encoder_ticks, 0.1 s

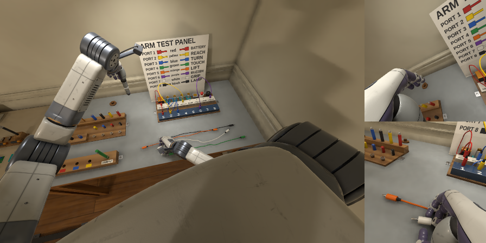R joints -11 13 -29 100 -2 -37 56, 422 -45 -2, 10 51 -86, 98 -19 0, 11, tips 18 29 106, 17 66 108, 7 43 74, -10 40 66, -21 39 59. L joints 64 7 -53 88 25 -99 53, 625 -13 356, 0 0 -100, -100 0 0, 96, tips 15 12 123, 21 -106 124, 4 -106 125, -13 -107 122, -28 -104 102. Torso joints 843. Base. Camera 112 -32 741, 48 -25 -84, -46 -89 0
1924,2200,1719,3181,2024,1624,2688,11,18,29,106,17,66,108,7,43,74,-10,40,66,-21,39,59,2773,2126,1449,3049,2336,921,2646,96,15,12,123,21,-106,124,4,-106,125,-13,-107,122,-28,-104,102,843,0,0,2048

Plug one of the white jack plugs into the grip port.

1924,2199,1719,3178,2025,1626,2688,11,18,29,106,17,66,108,7,44,74,-10,40,65,-21,39,60,2773,2126,1449,3048,2336,922,2646,96,15,12,123,21,-106,124,4,-106,125,-13,-107,122,-28,-104,102,843,0,0,2048
